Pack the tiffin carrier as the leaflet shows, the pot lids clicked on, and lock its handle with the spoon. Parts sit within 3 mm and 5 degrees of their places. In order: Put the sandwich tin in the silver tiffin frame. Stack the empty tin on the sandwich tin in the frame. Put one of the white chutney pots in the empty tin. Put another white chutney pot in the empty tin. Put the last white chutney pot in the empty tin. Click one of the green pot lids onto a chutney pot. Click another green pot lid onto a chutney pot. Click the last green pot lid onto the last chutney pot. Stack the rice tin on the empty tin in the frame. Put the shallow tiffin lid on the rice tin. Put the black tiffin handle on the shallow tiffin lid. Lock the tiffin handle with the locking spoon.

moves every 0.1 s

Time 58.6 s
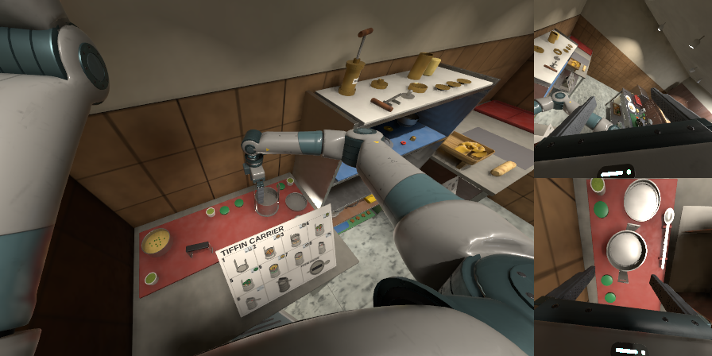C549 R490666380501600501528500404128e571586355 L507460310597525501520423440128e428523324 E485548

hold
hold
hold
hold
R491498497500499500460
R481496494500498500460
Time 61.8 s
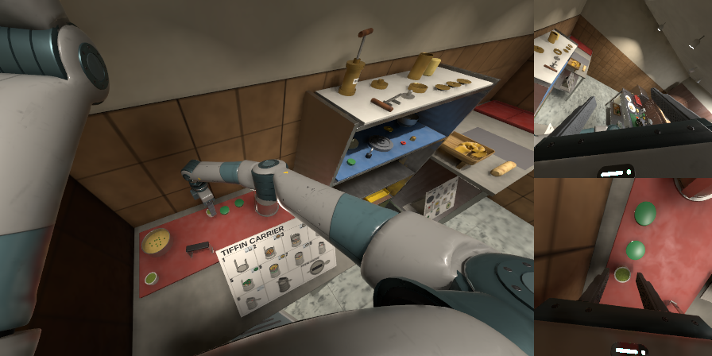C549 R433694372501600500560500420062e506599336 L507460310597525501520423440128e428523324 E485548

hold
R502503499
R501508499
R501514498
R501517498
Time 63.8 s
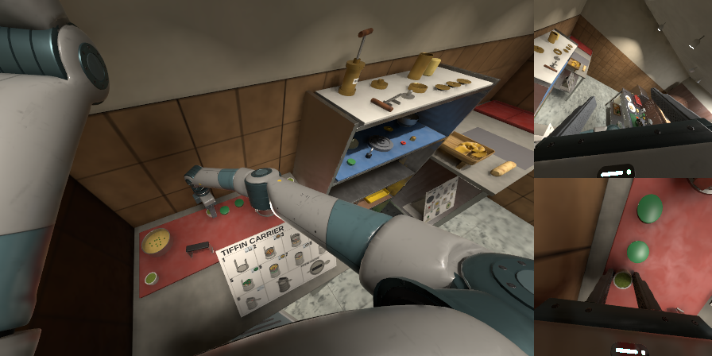C549 R433701373501600500560500420046e501602331 L507460310597525501520423440128e428523324 E485548

hold
R502498498500500500496
hold
hold
hold
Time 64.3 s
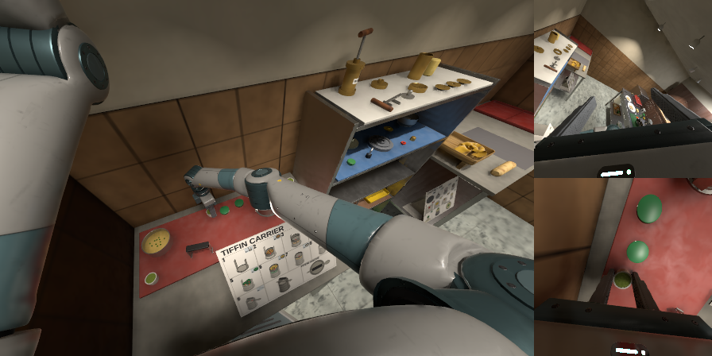C549 R433701373501600500560500420041e501602331 L507460310597525501520423440128e428523324 E485548

R502498498500500500496
hold
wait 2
R502490499
R503480500
R506468500501499501500
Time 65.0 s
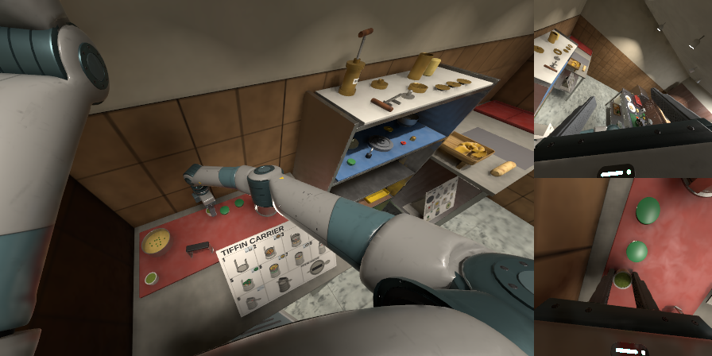C549 R434698373501600501560500420041e503601333 L507460310597525501520423440128e428523324 E485548

R509460499
R513459499
R514460499499499500500
R518462499499498500500
R522463500499497500500
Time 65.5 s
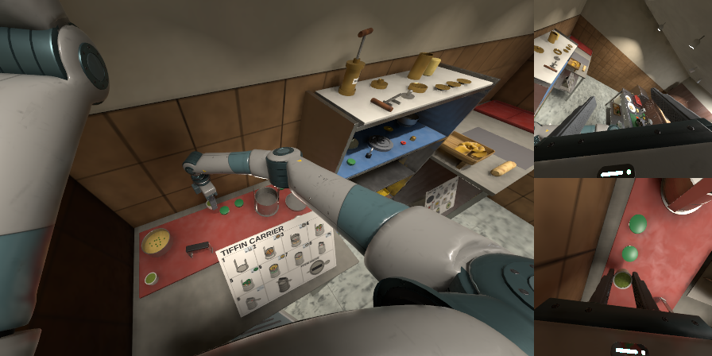C549 R439682373500600501561501421041e515594344 L507460310597525501520423440128e428523324 E485548

R527463500
R531464500499498499500
R534464501499498499500
R538466501499497499500
R540468503
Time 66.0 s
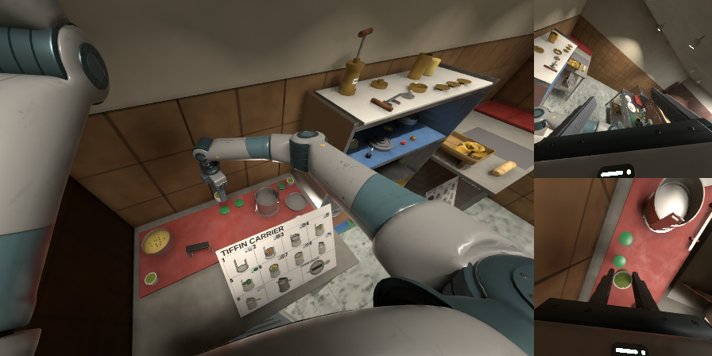C549 R450669373500600501564501423041e531586352 L507460310597525501520423440128e428523324 E485548

R543471503500498500500
R545474503500498500500
R547478503499497500500
R547483503
R546487504499498499500
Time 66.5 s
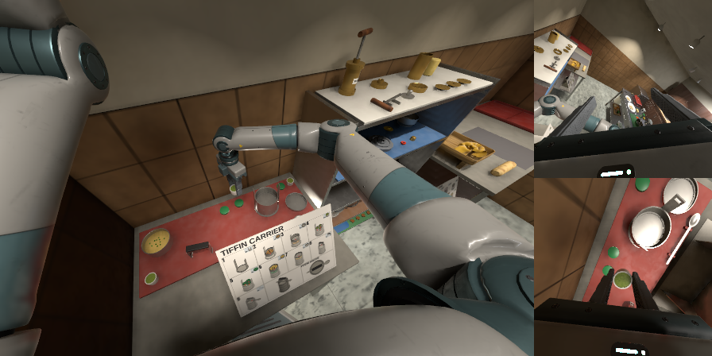C549 R468659375500600501567501425041e551580357 L507460310597525501520423440128e428523324 E485548

R547492504500498499500
R549496504500498499500
R553499505500498500500
R553501506500498500500
R547502506499498500500
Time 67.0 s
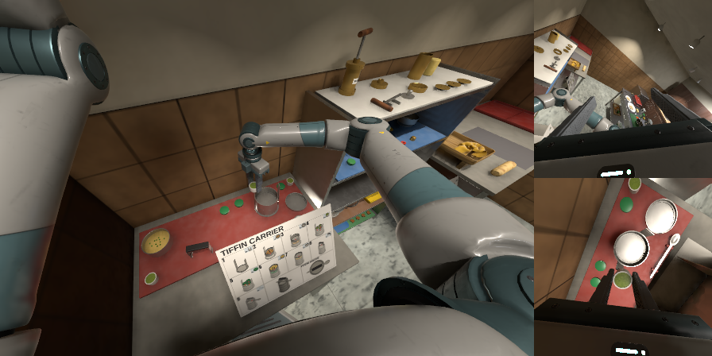C549 R491657378500600501569501428041e571578357 L507460310597525501520423440128e427523324 E485548

R536503505499498500500
R521508502
R509516501500499499500
R502531499
R499543499
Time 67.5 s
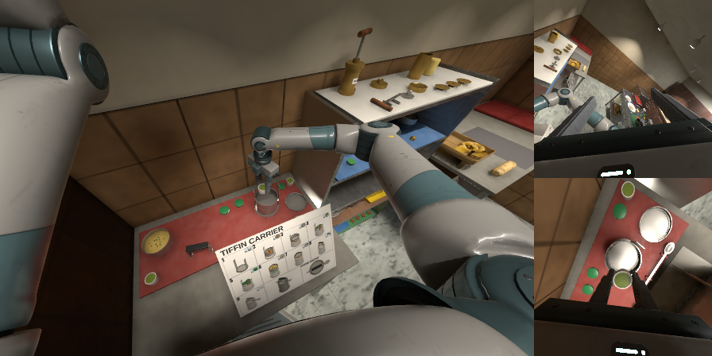C549 R498665379501600500570500429041e579580355 L507460310597525501520423440128e427523324 E485548

R499544499
R499536500
R499522499
hold
hold
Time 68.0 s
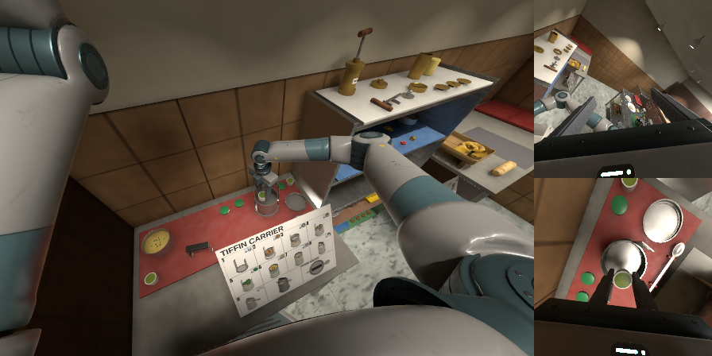C549 R498677379501600500570500429041e576588353 L507460310597525501520423440128e427523323 E485548

hold
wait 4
R499499499
R498499499
hold
hold
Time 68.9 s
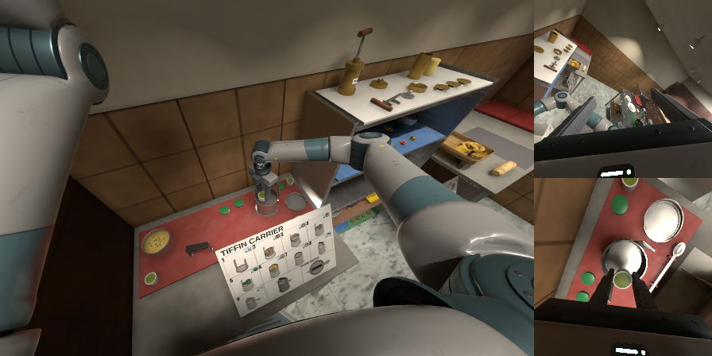C549 R498677379501600500570500429041e576588353 L507460310597525501520423440128e427523324 E485548

hold
R499501498
R499505498
R499509498
R499512498
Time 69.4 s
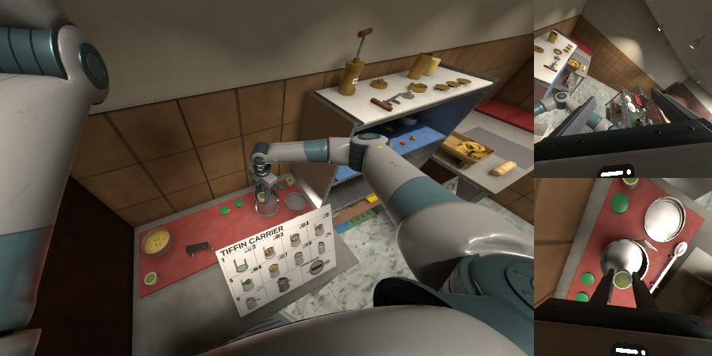C549 R497679379501600500570500429041e576589353 L507460310597525501520423440128e427523324 E485548

R499514498
R499515497
R499516497
R499516498
R499513499501500501500
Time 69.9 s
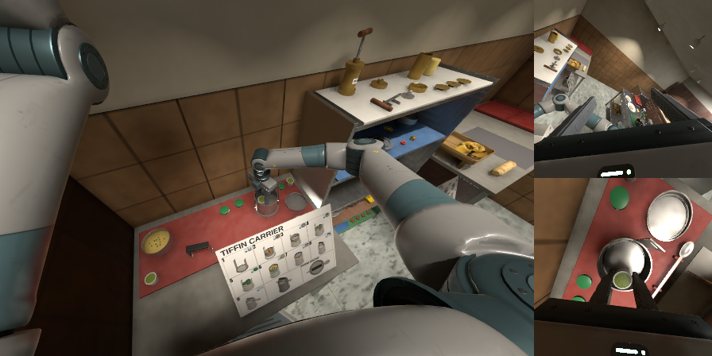C549 R497685379501600500570500429041e574593352 L507460310597525501520423440128e427523324 E485548

R499509499
R500505499
hold
hold
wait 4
R500500499
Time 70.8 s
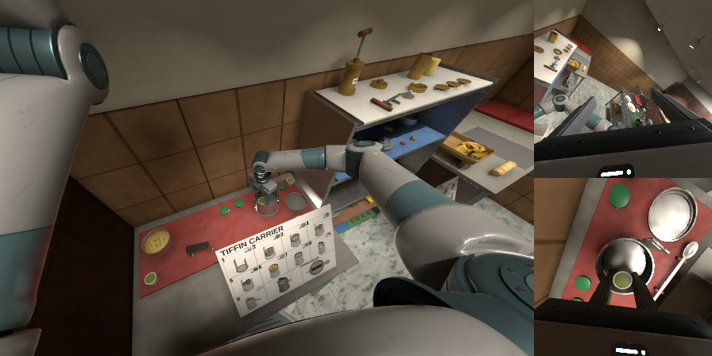C549 R497688379500600501570501429041e574594352 L507460310597525501520423440128e427523324 E485548

R500501500
R500502500
R500502499
R500502499
hold
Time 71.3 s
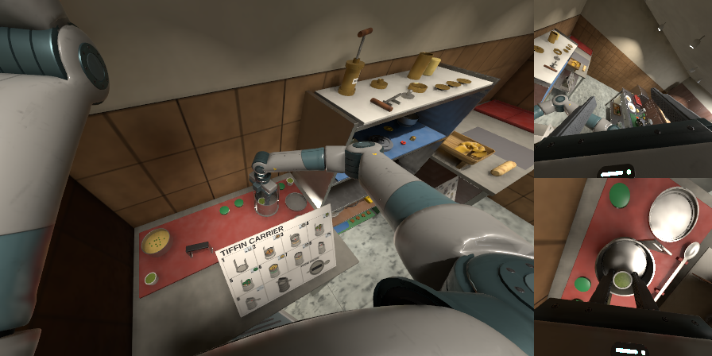C549 R497689379500600501570501429041e574595351 L507460310597525501520423440128e427523324 E485548

R500502499
R500502499
R499503499
R500499499
hold
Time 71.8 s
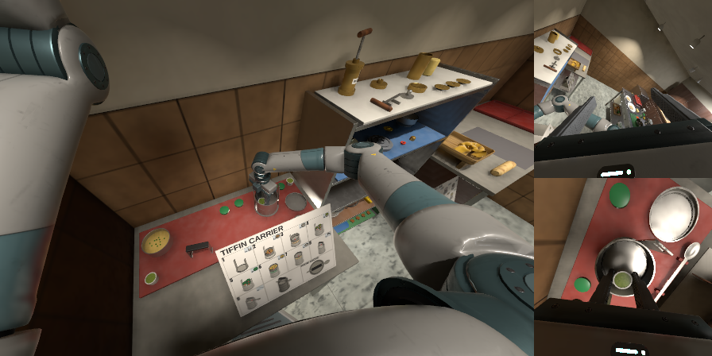C548 R497690379500600501570501429041e574595352 L507460310597525501520423439128e427524324 E485548

hold
hold
hold
hold
R500499498500500499515
R500499498500500499506
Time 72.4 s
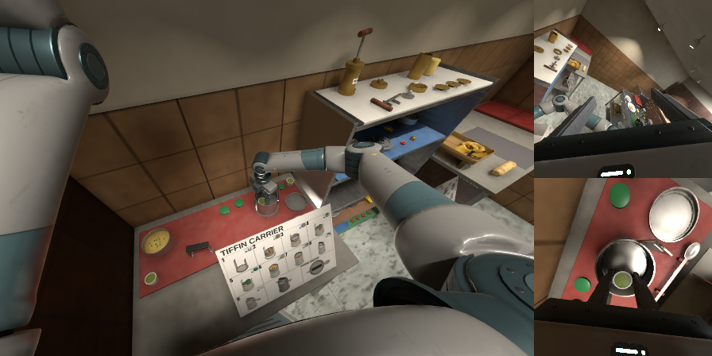C549 R498689379500600501570501429056e574595351 L507460310597525501520423440128e427523324 E485548

R499499498500500500496
hold
R499499499500500500496
hold
hold
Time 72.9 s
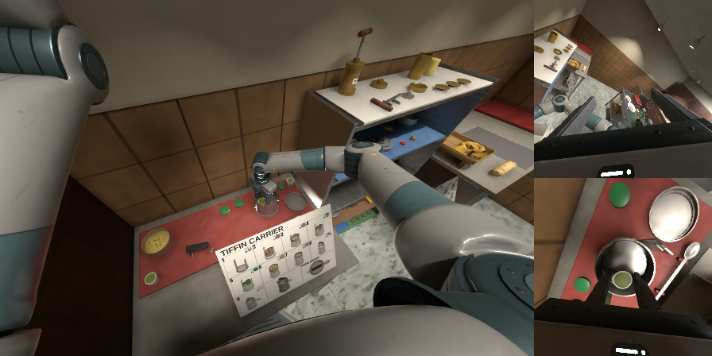C549 R497690379500600501570500429048e574595351 L507460310597525501520423440128e427523324 E485548

R500498499
hold
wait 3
R500493499
R500486499
R500476499
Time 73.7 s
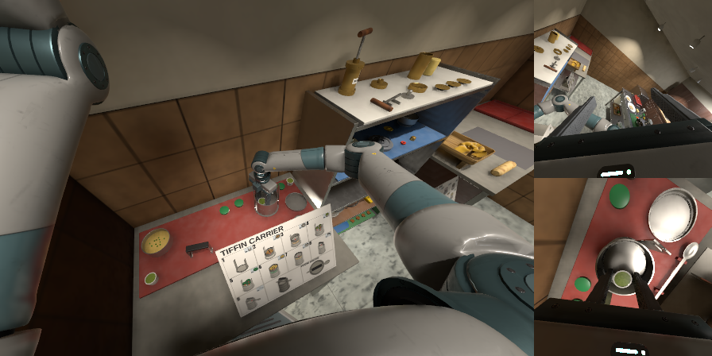C549 R497688379500600501570500429048e574594352 L507460310597525501520423440128e427523323 E485548

R499470499
R499466498
R499466499
R500471498
R500478499
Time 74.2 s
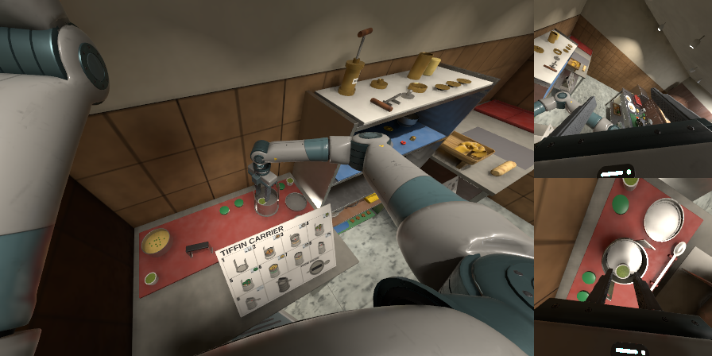C549 R497675379500600501570500429048e576587354 L507460310597525501520423440128e427523324 E485548

R500486499
hold
hold
hold
hold
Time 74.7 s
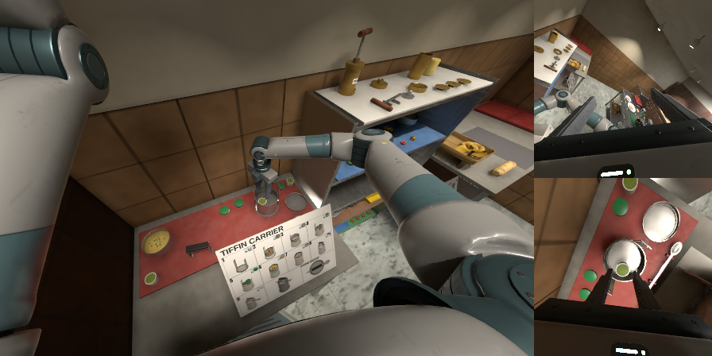C549 R497672379500600501570500429048e577586354 L507460310597525501520423440128e427523323 E485548

R499486499500498500514
R499474498500495500500
R498465497500490500500
R495465494500487500500
R489472487500483500500
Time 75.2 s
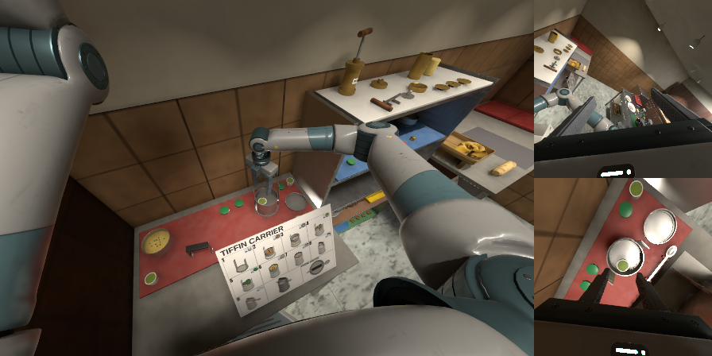C549 R496662378500600501578501437062e578581355 L507460310597525501520423440128e427523324 E485548

R481480479500481500500
R471487468500480499500
R464491461500480499500
R464494462500483500500
R470497467499487500500
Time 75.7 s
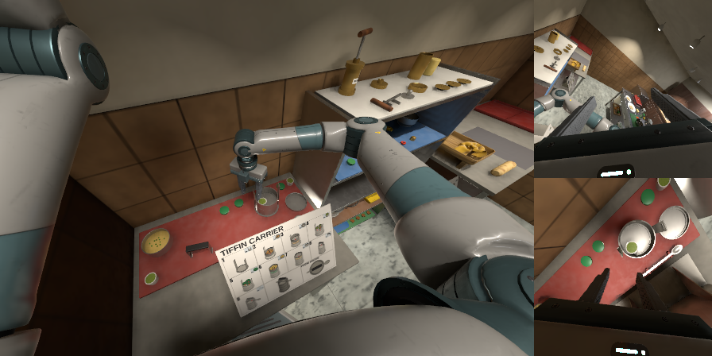C549 R484657366500600501592500461062e569578357 L507460310597525501520423440128e428523324 E485548

R481498479499492500500
R491499489
hold
hold
hold
